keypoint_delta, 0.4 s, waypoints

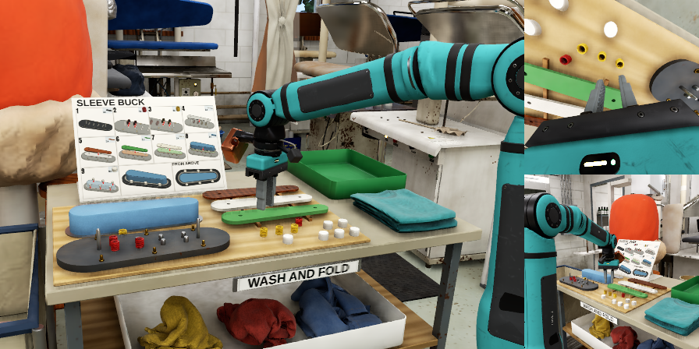R 24 405 1123, 0 100 -1, -55 -1 -84, 26. Base. Camera 490, 1 29 96, 100 -4 0

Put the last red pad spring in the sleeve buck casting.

R587536548501499502501500502 B500500500
